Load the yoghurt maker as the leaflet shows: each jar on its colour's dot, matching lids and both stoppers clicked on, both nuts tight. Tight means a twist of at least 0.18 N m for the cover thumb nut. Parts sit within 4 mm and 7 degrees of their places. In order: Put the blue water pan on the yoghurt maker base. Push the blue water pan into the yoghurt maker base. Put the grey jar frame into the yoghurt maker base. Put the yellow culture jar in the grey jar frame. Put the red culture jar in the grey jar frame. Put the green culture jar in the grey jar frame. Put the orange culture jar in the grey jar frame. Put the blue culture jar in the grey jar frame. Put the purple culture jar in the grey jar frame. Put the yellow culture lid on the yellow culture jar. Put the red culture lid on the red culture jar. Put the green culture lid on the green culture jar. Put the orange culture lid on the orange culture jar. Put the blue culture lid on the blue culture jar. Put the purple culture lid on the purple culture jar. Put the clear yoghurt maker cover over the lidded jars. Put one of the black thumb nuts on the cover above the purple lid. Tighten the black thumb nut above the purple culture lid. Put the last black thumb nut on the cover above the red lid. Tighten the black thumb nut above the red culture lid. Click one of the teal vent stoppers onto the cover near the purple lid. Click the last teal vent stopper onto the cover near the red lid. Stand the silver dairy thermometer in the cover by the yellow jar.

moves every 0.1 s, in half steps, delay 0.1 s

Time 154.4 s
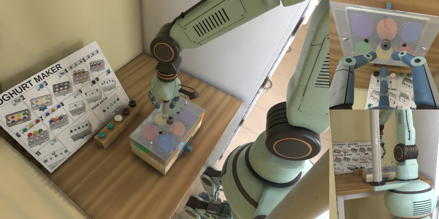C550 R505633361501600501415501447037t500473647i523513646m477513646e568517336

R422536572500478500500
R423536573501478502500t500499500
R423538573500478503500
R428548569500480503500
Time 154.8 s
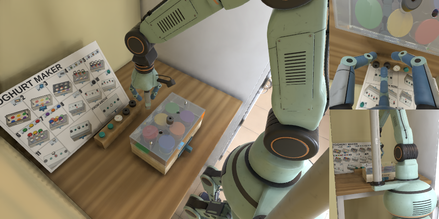C550 R488640377501600500424501435037t500473647i523513646m477513647e550525346

R438556557501484502500
R460552536501488502500
R482542515
R495524504
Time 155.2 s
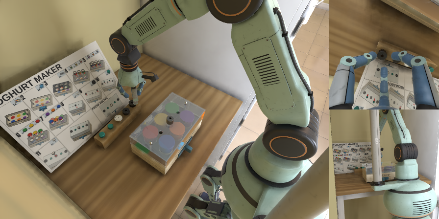C550 R475651389501600500433501426038t500473647i523513646m477513647e536537355

R500508500501498502500
hold
hold
R500514500
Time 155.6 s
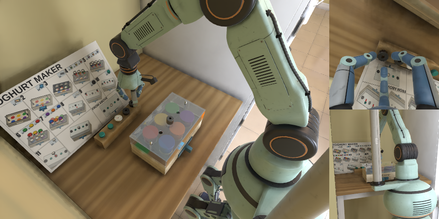C550 R474654390500600500434500425038t500473647i523513646m477513647e534538356

R500528500
R500534500
R500532500t500506500i496498501m506497500
R500520500t500504499i498499500m503498499
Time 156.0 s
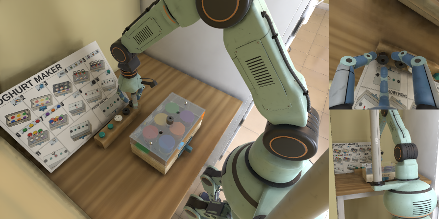C550 R474659390501600500434500425038t500473647i523513646m477513647e532540357

Rt500510496i488493495m513492494
R500502500t500501500i496498500m502499500
Rt500498501m498501501
Rt500506498i493496497m508495497
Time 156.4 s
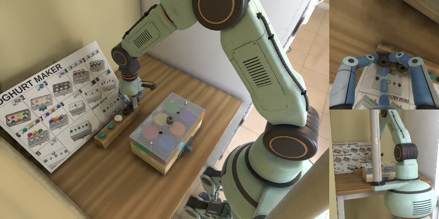C550 R474661390500600500434500425026t500478646i517510645m482511645e531541358

Rt500516493i482490489m519489489
R500498500t500516492i482489488m520489488
R500482500500498500500t500515493i483490490m518489489
R504464499500492500500
